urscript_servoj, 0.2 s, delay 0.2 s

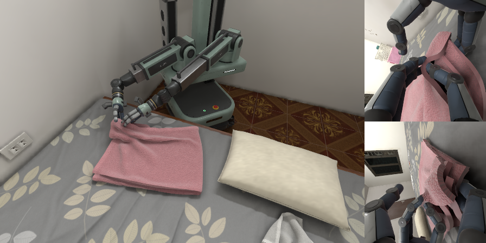R joints 79 77 39 76 -64 83, 363 -659 87, 93 -20 -31, -30 6 -95, 88, tips 0 -54 146, 12 52 147, -12 52 147. L joints -64 80 216 -114 14 137, 373 -624 92, 21 -94 -27, -48 14 -87, 0, tips 0 5 144, 12 -4 147, -12 -6 147. Torso joints 193. Camera 1068 -612 775, -63 28 -73, 39 92 1
servoj([1.3775, 1.3397, 0.039, 1.3327, -1.1157, 1.4534]) # right
rq_move(76) # right
set_thumb([0.000, -0.054, 0.146]) # right
set_index([0.012, 0.052, 0.147]) # right
set_middle([-0.012, 0.052, 0.147]) # right
servoj([-1.1199, 1.3969, 0.216, -1.9948, 0.2473, 2.3918]) # left
rq_move(255) # left
set_thumb([0.000, 0.005, 0.144]) # left
set_index([0.012, -0.004, 0.147]) # left
set_middle([-0.012, -0.006, 0.147]) # left
set_torso([0.193])

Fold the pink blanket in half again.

servoj([-1.1194, 1.3967, 0.219, -1.9941, 0.2412, 2.3937]) # left
set_thumb([0.000, -0.020, 0.128]) # left
set_index([0.012, 0.020, 0.133]) # left
set_middle([-0.012, 0.016, 0.134]) # left
